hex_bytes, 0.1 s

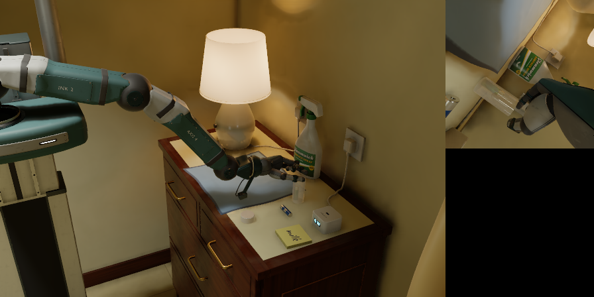R 236 732 1193, 91 16 -37, 38 -3 92, 14, tips 15 26 125, 15 67 125, 7 43 73. Camera 828, 0 47 88, 100 1 0

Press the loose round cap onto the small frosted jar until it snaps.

7BC7F47E780984A833C398007E2806800821806800800800
